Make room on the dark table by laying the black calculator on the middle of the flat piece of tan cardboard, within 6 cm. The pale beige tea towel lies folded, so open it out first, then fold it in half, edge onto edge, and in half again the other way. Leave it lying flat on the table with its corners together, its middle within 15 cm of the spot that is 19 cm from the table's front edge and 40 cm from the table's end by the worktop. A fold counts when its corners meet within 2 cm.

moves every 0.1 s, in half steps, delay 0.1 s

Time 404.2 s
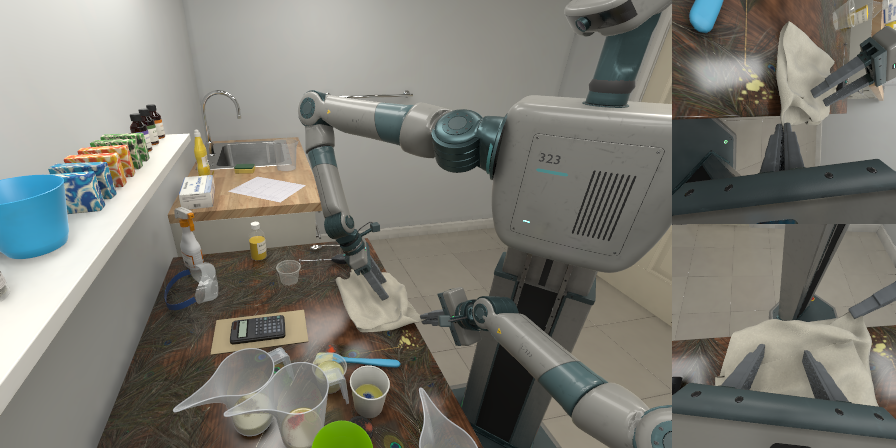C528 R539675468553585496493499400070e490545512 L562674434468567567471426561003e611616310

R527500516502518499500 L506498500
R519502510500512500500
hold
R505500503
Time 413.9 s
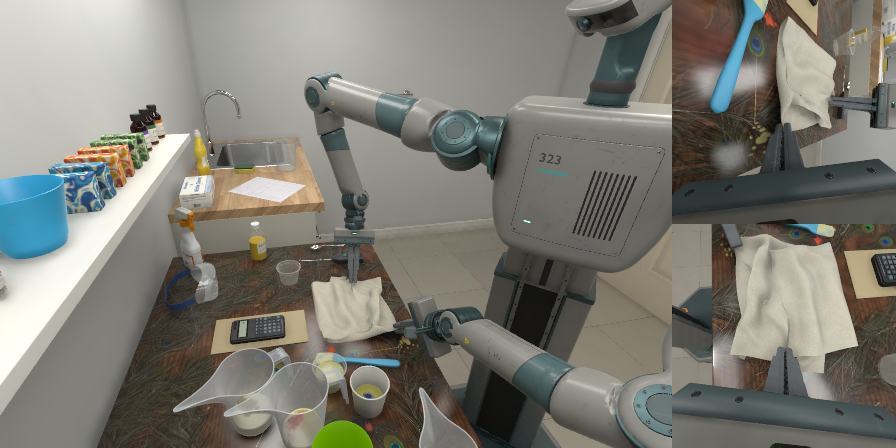C528 R514676479497591458400501509003e494534515 L542674426468567567471426561003e597600308

R495504504501500502509
R497504503501500502521e489506491
R497502503e487506488
R498496501e484498484
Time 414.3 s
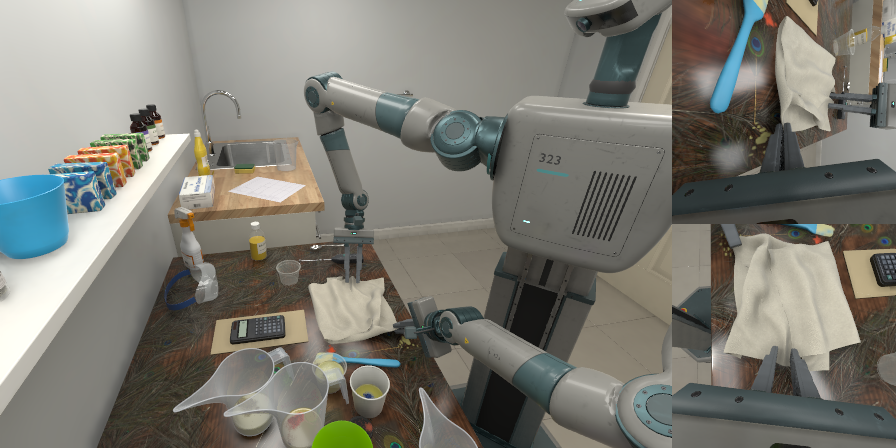C528 R514676479497591458400500509023e494533515 L541674426468567567471426561003e597600308

R498474504e499476493
R499450508
R501434504502502496500
R502434493504504489507
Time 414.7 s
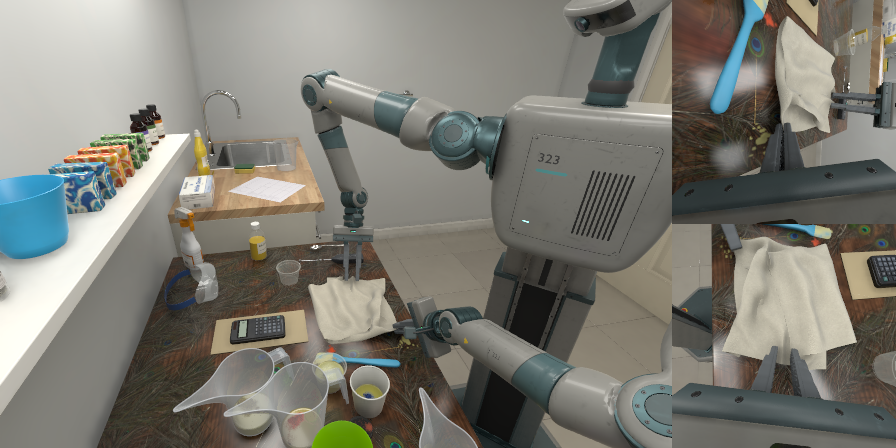C528 R513674480497591458400500509024e493530513 L541674426468567567471426561003e597600308

R502442472508508478500
R502450459511512470511
R504462455514512470500
R502470462512512474500
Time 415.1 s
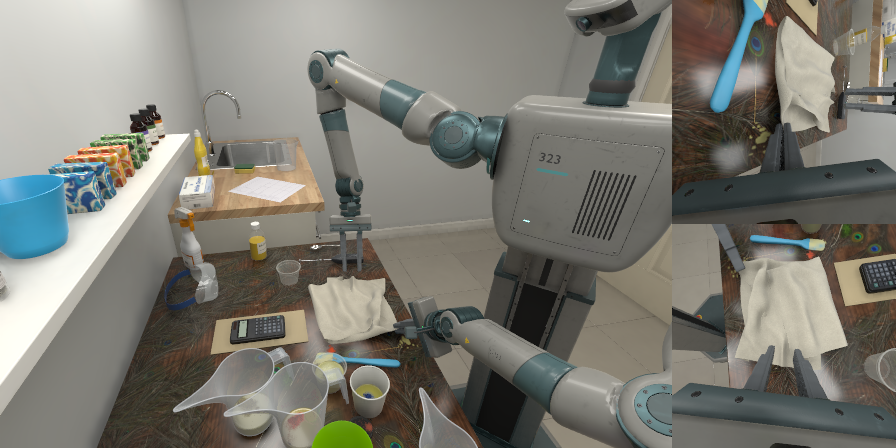C528 R513663478503592461401508512035e497517513 L542673426468567567471426561003e598600308

R504476465509510477500
R506478464508508478505
R509480458508508478500e440488410
R509482455508510478500e445490410
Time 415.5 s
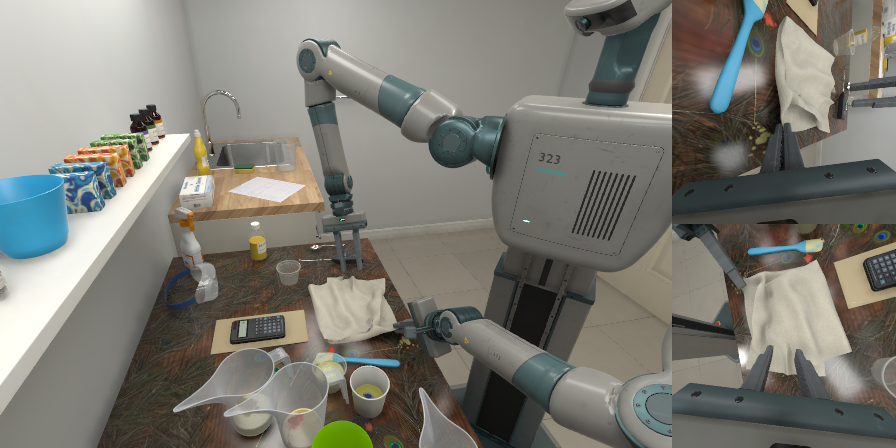C528 R513657470517593468405524520040e490511501 L541674426468567567471426561003e598600308

R509482455510510478500e446492402
R511484441516514479500e444494390
R511488423522518479500e444496380
R514492405529520481500e446502368
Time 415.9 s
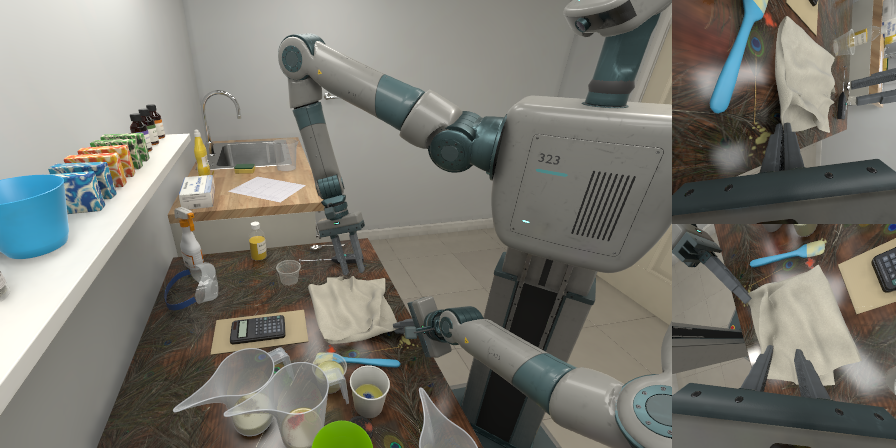C528 R514655462527592473410535528040e481509485 L541673426468567567471426561003e598600308

R516498395531520481500e446510349
R518502391533520483500
R518504391531520484500e461514289
R519504408525518487500e478514304
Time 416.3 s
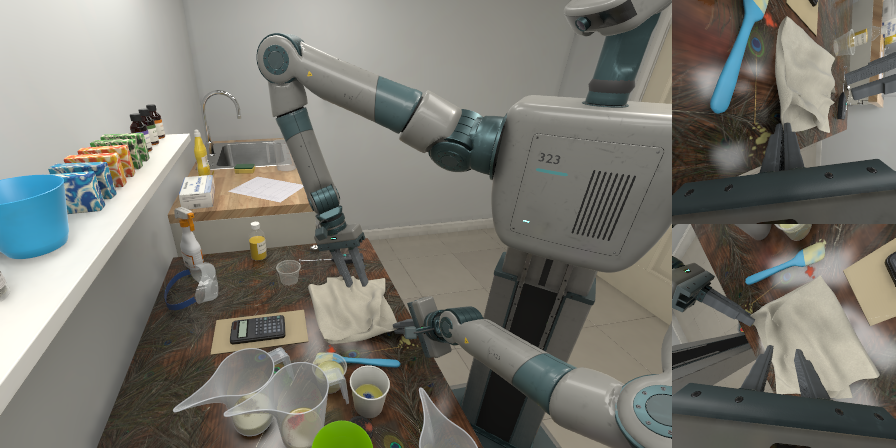C528 R516654445535592486419538545040e472510461 L541674425468567567471426561003e598600308

R515502443e491508369
R509498477e498504442
Re500500484
hold
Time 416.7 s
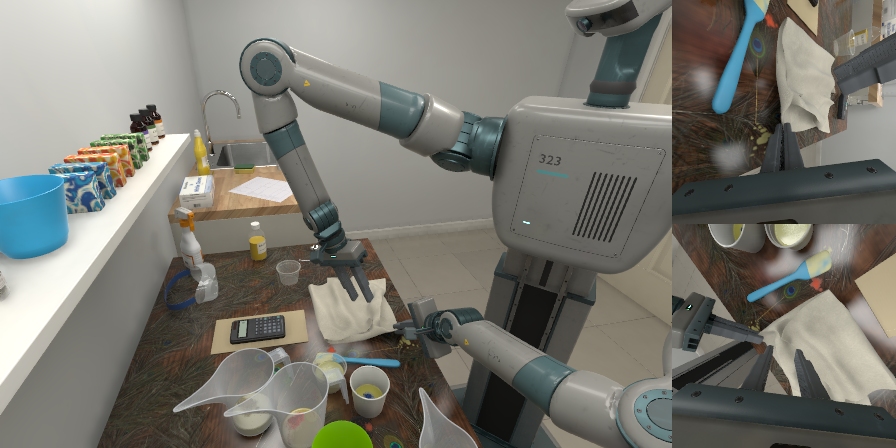C528 R518655433540591494425536556040e469511436 L541674425468567567471426560003e598600308

hold
hold
R502506493506514500503
R502512490513528500506
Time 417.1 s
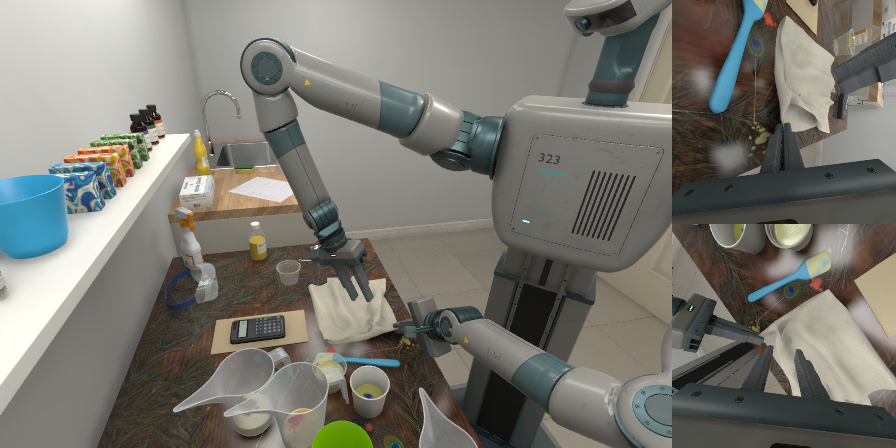C528 R518655433540591493425537555040e469511437 L541674426468567567471426561003e598600308

R502518490518540500500
R501520489520542502503
R502520487520544502500
R502518487520544502503
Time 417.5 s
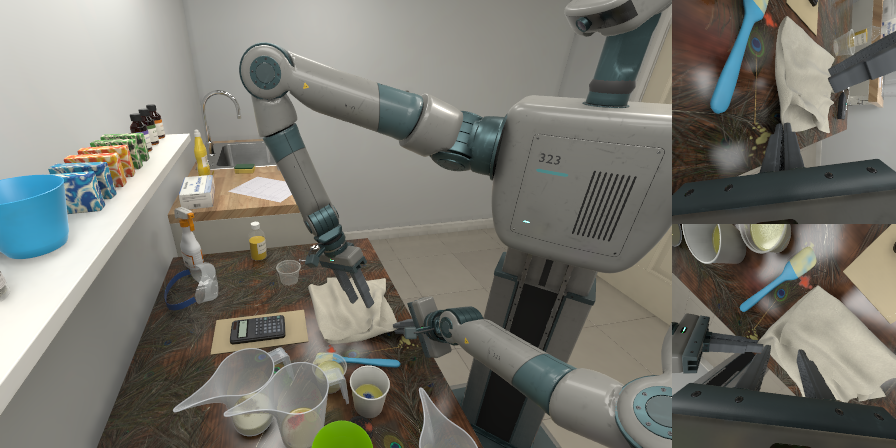C528 R518658431539592494438531572049e468514439 L541674425468567567471426561003e598600308

R501518489518544500500e493530535
R502518487518542500503e493532538
R502520487518542500500e494538542
R505522488518542500500e494548552
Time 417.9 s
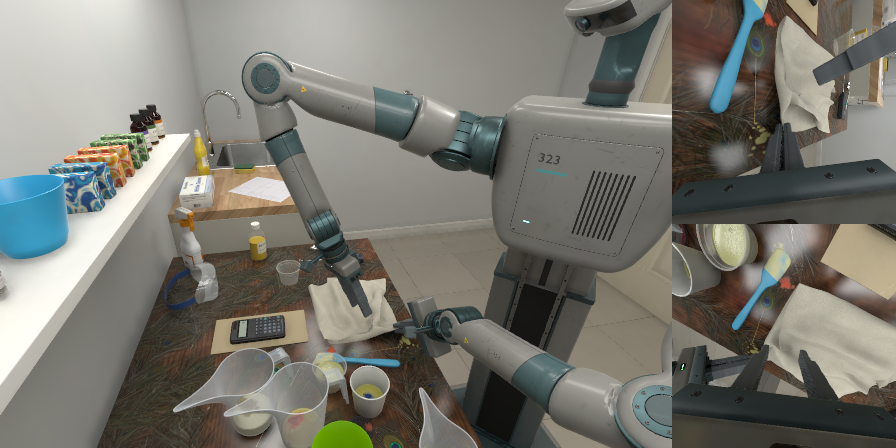C528 R517661429537593495456523587055e467519448 L541674426468567567471426561003e598600308

R506524492517536501500
R508528494514528501500
R510532494508518501500
R513536494
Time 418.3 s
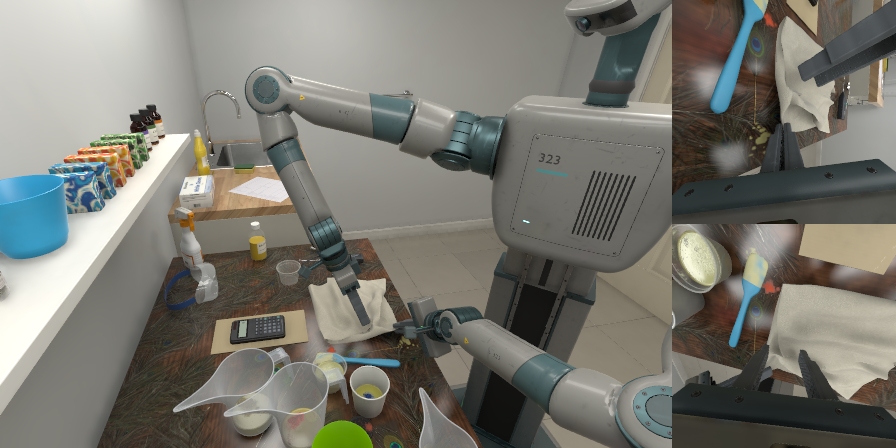C528 R518666427536593497480511597055e466528458 L541674426468567567471426561003e598600308

R517538496
R517538499
R513526500
R507512502498500501492
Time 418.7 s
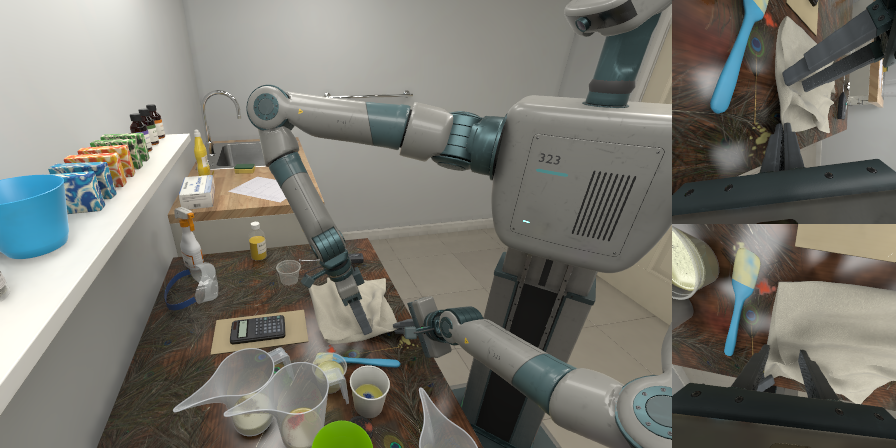C528 R520672426536593497484509598055e465538462 L541674425468567567471426561003e598600308

R504502505
R504498507498500501490
R501498510
R500500513500500500491
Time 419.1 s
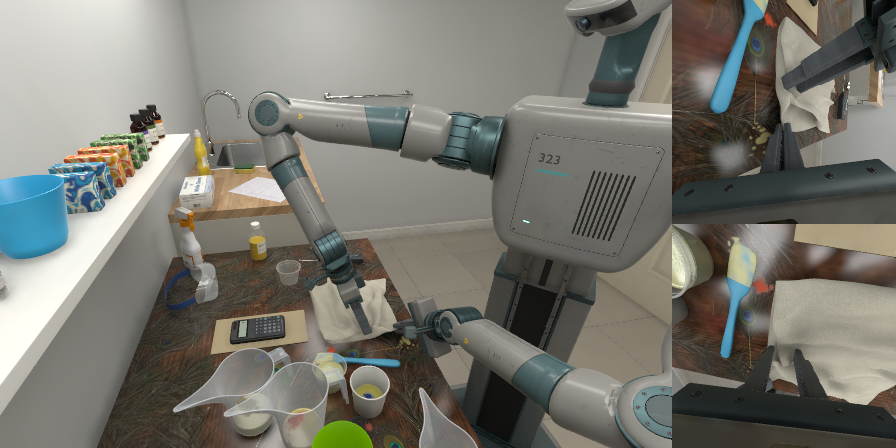C528 R520674427536593497484510598037e465540464 L541674426468567567471426561003e598600308

R500500513
R502500514500500500490
R500500513
R502500514500500500492
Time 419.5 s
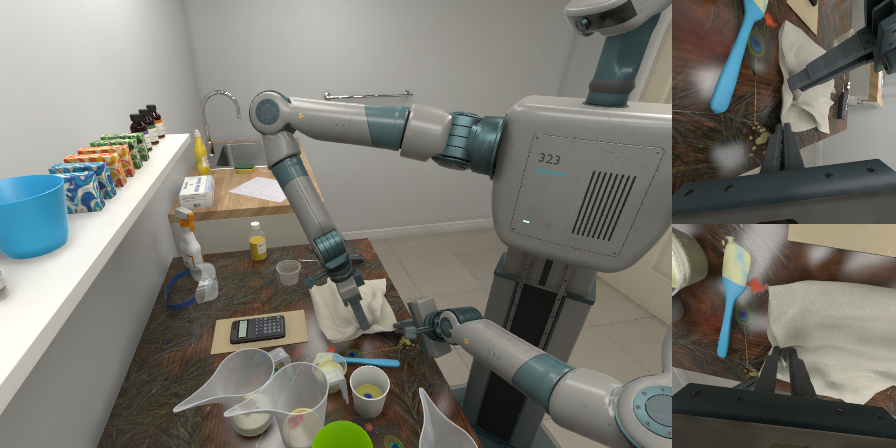C528 R520674429536593496484510598018e465540465 L541674426468567567471426561003e598600308

R500500513
R500500513500500500495
R500500513501500502495
R500500513
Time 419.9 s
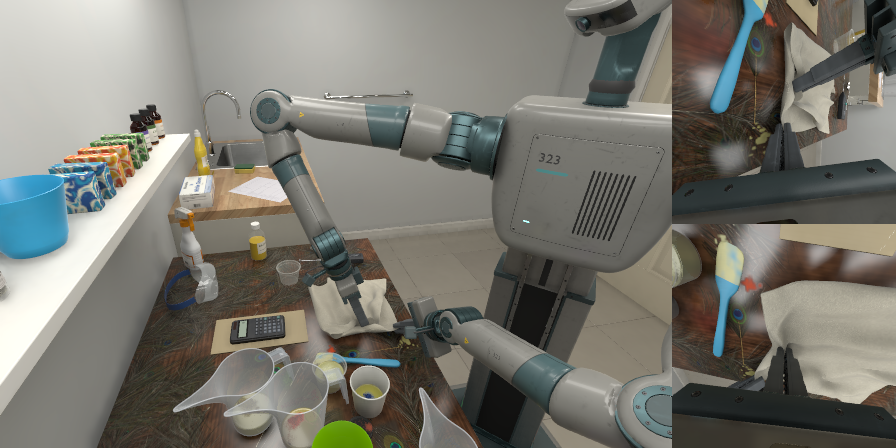C528 R519675431536593496484510598003e466539466 L541674426468567567471426561003e598600308

hold
R501496507
R500480506
R497462505
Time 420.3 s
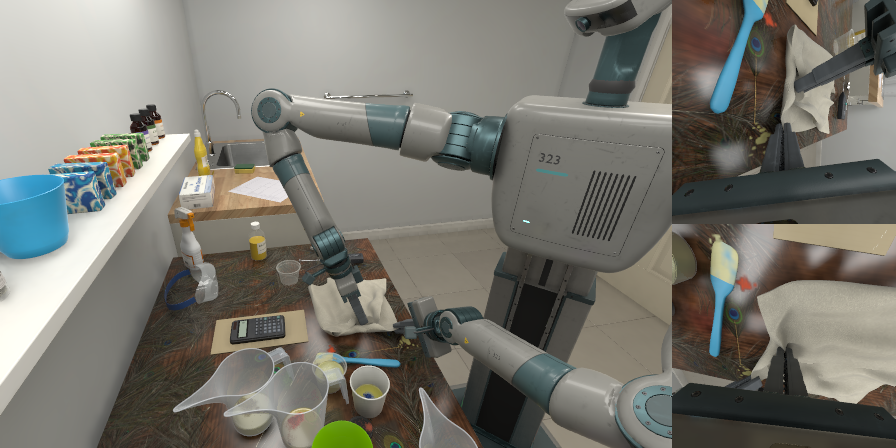C528 R519675433536593496484510598003e466539468 L541674426468567567471426561003e598600308

R494448505e502430459
R492448506e503428451
R497462505
R500480503
